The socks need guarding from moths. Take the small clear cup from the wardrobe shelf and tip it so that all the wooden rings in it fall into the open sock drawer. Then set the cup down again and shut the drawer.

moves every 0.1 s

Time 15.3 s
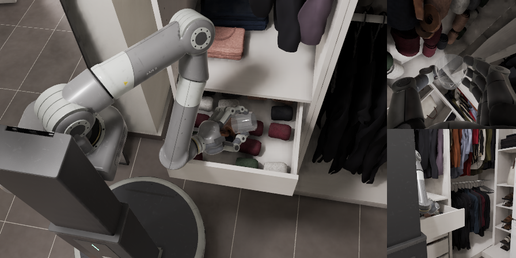C561 R518825425577533555483428567059t500456676i530534678m500539678r470538678e485721439

R510491497522511521500e500474495
R510485500522512521500e496468497
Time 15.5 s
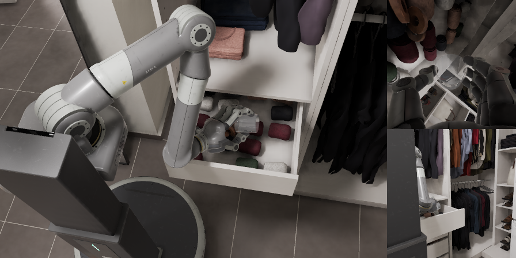C561 R520823425576536554497418558059t500456676i530534678m500539678r470538678e485715437

R511479502522512520500e495458496
R512474503522513520500e491453495
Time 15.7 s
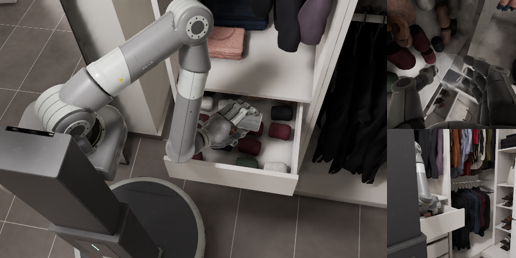C561 R523817425575540553520410539059t500456676i530534678m500539678r470538678e484707436

R513469505522514520500
R514465508522514520500
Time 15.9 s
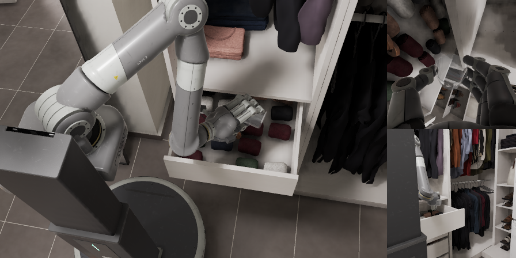C561 R526810427574543551538410520059t500456676i530534678m500539678r470538678e481695435

R514464511522514519500
R515465514522515519500
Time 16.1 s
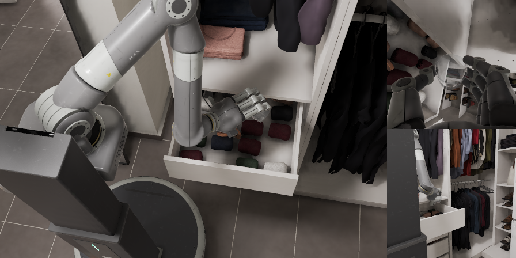C561 R529803429573546551553415500059t500456676i530534678m500539678r470538678e477683432

R515469520521515518500
R516473527521516518500e471459493
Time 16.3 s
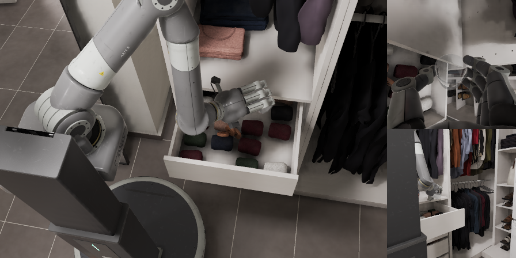C561 R532796434572548549563425480059t500456676i530534678m500539678r470538678e471671429

R517479535522516518500e474468496
R518485542522516517500
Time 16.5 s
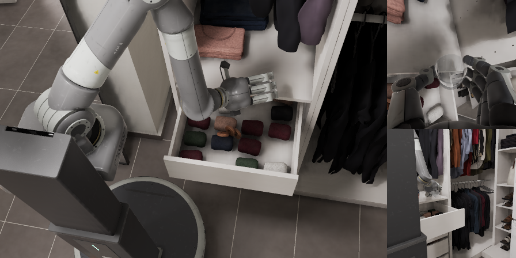C561 R536792443572550549569440460059t500456676i530534678m500539678r470538678e465664428

R519492549521517516500
R518497553520517515500
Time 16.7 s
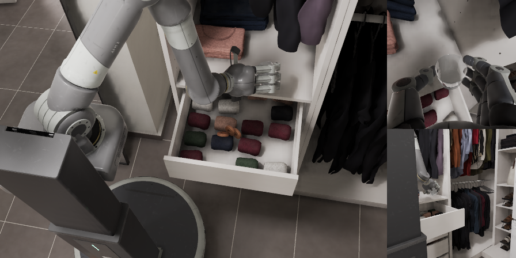C561 R539791454571551547569456443059t500456676i530534678m500539678r470538678e462661428

R517501556520516514500
R517504555519514513500
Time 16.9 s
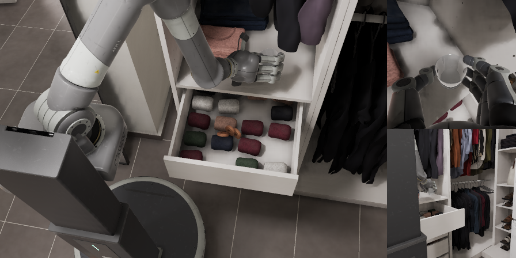C561 R543791467571552547566474429059t500456676i530534678m500539678r470538678e461661429

R516506550516513512500e502511513
R514507543514511510500e502512514
